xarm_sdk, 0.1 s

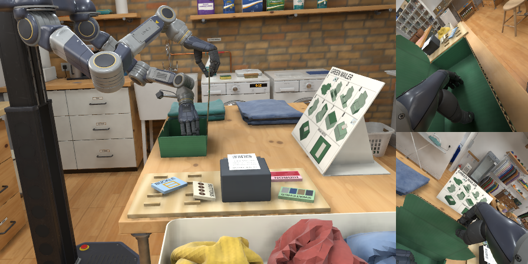R 605 -102 1139, 17 0 -99, 99 0 17, 0, tips 16 36 124, 25 48 125, 5 50 124, -13 50 122, -28 52 110. L 498 -29 877, 1 -1 -100, -16 99 -1, 75, tips 16 -1 124, 22 -90 125, 4 -92 125, -12 -92 121, -28 -94 108. Base. Camera 627 -1327 1283, -6 96 -28, 100 5 -5
right.set_servo_cartesian([605.2, -101.6, 1139.4, 170.3, 0.1, 89.8])
right.set_gripper_position(0)
right.move_thumb(15.5, 36.3, 124.4)
right.move_index(25.1, 48.4, 125.0)
right.move_middle(4.7, 49.7, 124.2)
right.move_ring(-12.7, 49.9, 122.2)
right.move_little(-27.7, 52.2, 109.9)
left.set_servo_cartesian([497.9, -29.1, 876.5, -179.6, 0.5, -171.0])
left.set_gripper_position(662)
left.move_thumb(15.6, -1.2, 124.2)
left.move_index(21.5, -90.2, 125.4)
left.move_middle(4.2, -91.5, 124.7)
left.move_ring(-12.1, -92.2, 121.4)
left.move_little(-27.6, -93.8, 107.6)
base.move(0.0, 0.0, 0.0)

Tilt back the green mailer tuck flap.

right.set_servo_cartesian([606.8, -101.5, 1138.0, 170.1, 0.0, 89.5])
right.move_thumb(18.4, 64.6, 111.6)
right.move_index(19.3, 34.3, 117.9)
right.move_middle(4.9, 44.5, 121.4)
right.move_ring(-11.9, 45.2, 120.0)
right.move_little(-26.8, 48.8, 109.2)
left.set_servo_cartesian([496.2, -26.2, 862.0, -180.6, 0.2, -171.2])
left.set_gripper_position(643)
left.move_thumb(14.7, -3.5, 125.0)
left.move_index(21.4, -90.9, 125.5)
left.move_middle(4.1, -91.3, 125.6)
left.move_ring(-12.3, -91.6, 121.8)
left.move_little(-27.3, -93.2, 108.0)
base.move(0.0, -0.1, 0.0)
